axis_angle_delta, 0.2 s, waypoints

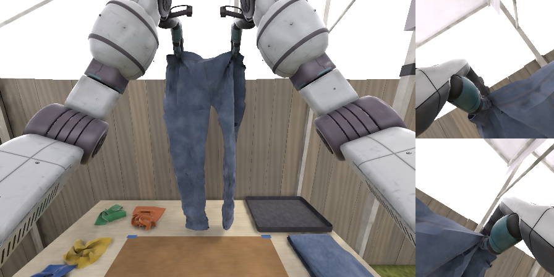R 845 -126 1859, 74 -1 -67, 67 0 74, 0, tips 19 43 153, 26 65 155, 5 62 153. L 842 134 1859, 74 1 -67, -67 0 -74, 0, tips 21 -46 154, 33 -62 155, 5 -62 154. Base. Head 0 12. Camera 126 0 1599, 98 0 -21, 0 -100 0

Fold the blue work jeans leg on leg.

right position: 3.0 -0.1 -0.9; rotation: 0.03 -1.00 0.03 1.2; thumb: 0.5 2.8 -1.1; index: 0.3 -2.1 -0.9; middle: 0.1 -0.6 -0.3
left position: 3.0 0.0 -0.9; rotation: -0.02 -1.00 -0.02 1.4; gripper: 0.1; thumb: 0.4 -2.8 -1.1; index: -0.4 1.8 -0.8; middle: 0.1 0.7 -0.4
base: 0.0 0.0 0.0
head: 0.0 0.1
